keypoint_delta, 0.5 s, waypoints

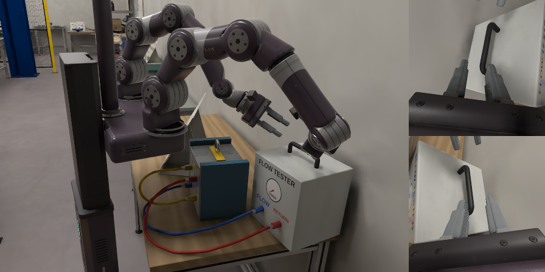R 313 346 841, 18 47 86, 58 -76 29, 31. L 251 351 967, 83 48 -28, -56 76 -33, 31. Base. Camera 674, 1 37 93, 100 -2 0

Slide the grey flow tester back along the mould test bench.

R500500500500500500500500500 L507498495495502492497502488 B500500500
